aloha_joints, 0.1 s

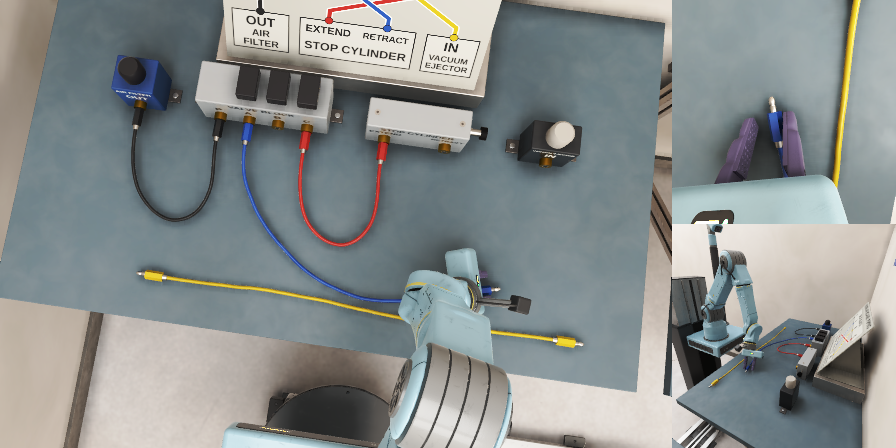R joints 13 36 2 131 91 -37 167, 459 -184 15, 15 -55 -82, -96 -27 0, 30. Torso joints 513. Camera 389 55 1105, 14 2 -99, 14 -99 0
[0.235, 0.629, 0.036, 2.293, 1.589, -0.654, 2.918, 0.42, 0.513]

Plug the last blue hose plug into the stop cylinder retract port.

[0.235, 0.629, 0.036, 2.293, 1.589, -0.654, 2.918, 0.02, 0.513]
